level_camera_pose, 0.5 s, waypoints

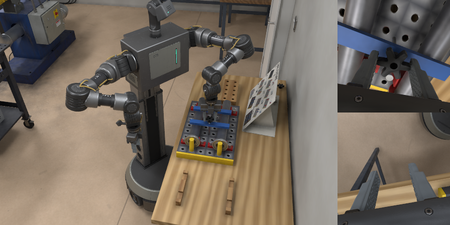R -207 1222 1204, 0 100 0, 23 0 97, 46. L 190 1231 1416, 0 100 0, 100 0 -7, 47. Base. Camera 2238, -2 64 77, 100 3 0
R448805551500600500523500597046 L547808604500600500600500493047 B500500500

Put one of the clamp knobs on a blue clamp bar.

L547809604500600499585500447037
